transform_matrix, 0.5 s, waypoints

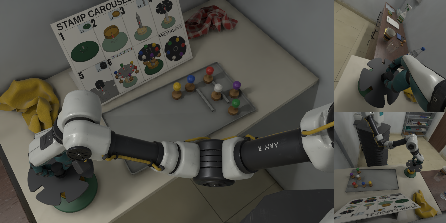R 571 -264 168, 0 1 -100, 97 24 0, 21, tips 15 29 124, 24 64 125, 6 66 125, -10 40 59, -21 39 54. Base. Camera 322 15 885, -3 -52 -85, -100 3 2
matrix: -0.235 0.972 -0.001 0.571 0.972 0.235 0.005 -0.264 0.005 0.001 -1.000 0.168; gripper: 0.021; thumb: 0.015 0.029 0.124; index: 0.024 0.064 0.125; middle: 0.006 0.066 0.125; ring: -0.010 0.040 0.059; little: -0.021 0.039 0.054
base: 0.000 0.000 0.000

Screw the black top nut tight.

matrix: 0.758 0.653 -0.005 0.572 0.653 -0.758 0.001 -0.263 -0.003 -0.004 -1.000 0.168; gripper: 0.006; thumb: 0.016 0.045 0.120; index: 0.022 0.055 0.123; middle: 0.006 0.056 0.122; ring: -0.010 0.041 0.057; little: -0.021 0.040 0.052
